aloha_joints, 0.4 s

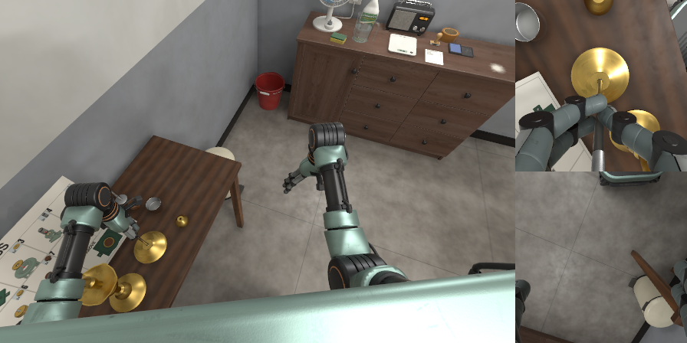R joints 13 -5 94 -5 -107 -90, 482 -207 1017, 0 0 -100, 0 100 0, 126, tips 0 -75 146, 12 74 147, -12 74 147. L joints -2 22 96 22 -94 38, 408 361 954, -1 0 -100, -82 -58 0, 0, tips 0 6 144, 12 -3 145, -12 -10 147. Torso joints 945. Base. Camera 122 -5 1693, 53 -5 -84, -10 -100 0
[-0.032, 0.392, 1.672, 0.387, -1.637, 0.656, 0.00, 0.000, 0.006, 0.144, 0.012, -0.003, 0.145, -0.012, -0.010, 0.147, 0.223, -0.091, 1.641, -0.093, -1.864, -1.578, 1.00, 0.000, -0.075, 0.146, 0.012, 0.074, 0.147, -0.012, 0.074, 0.147, 0.945, 0.000, 0.000, 0.000]

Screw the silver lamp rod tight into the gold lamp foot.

[-0.047, 0.397, 1.689, 0.399, -1.636, -0.072, 0.00, 0.000, -0.002, 0.141, 0.012, 0.001, 0.143, -0.012, 0.000, 0.143, 0.223, -0.091, 1.642, -0.093, -1.865, -1.578, 1.00, 0.000, -0.075, 0.146, 0.012, 0.074, 0.147, -0.012, 0.074, 0.147, 0.945, 0.000, 0.000, 0.000]
